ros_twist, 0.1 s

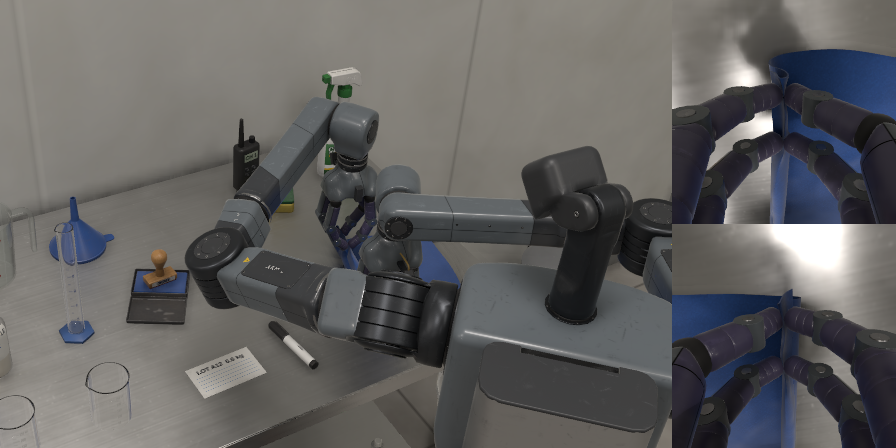R 430 287 57, 0 0 -100, -55 83 -1, 0, tips 22 -9 177, 22 10 177, -22 8 178, -22 -10 177. L 614 408 57, 0 0 -100, 55 -83 -1, 0, tips 22 8 177, 22 -11 176, -22 -10 177, -22 9 177. Camera -986 135 1332, 78 14 -61, 23 -97 7

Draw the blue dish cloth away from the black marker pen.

right_twist: {linear: {x: 0.033, y: -0.049, z: -0.014}, angular: {x: 0.00, y: 0.00, z: 0.00}}
right_gripper: {position: 0.000}
right_thumb: {thumb_x: 0.000, thumb_y: 0.000, thumb_z: 0.000}
right_index: {index_x: 0.000, index_y: 0.000, index_z: 0.000}
right_middle: {middle_x: 0.000, middle_y: 0.000, middle_z: 0.000}
right_ring: {ring_x: 0.000, ring_y: 0.000, ring_z: 0.000}
left_twist: {linear: {x: 0.040, y: -0.049, z: -0.012}, angular: {x: -0.01, y: 0.01, z: 0.04}}
left_gripper: {position: 0.000}
left_thumb: {thumb_x: 0.000, thumb_y: 0.000, thumb_z: 0.000}
left_index: {index_x: 0.000, index_y: 0.000, index_z: 0.000}
left_middle: {middle_x: 0.000, middle_y: 0.000, middle_z: 0.000}
left_ring: {ring_x: 0.000, ring_y: 0.000, ring_z: 0.000}
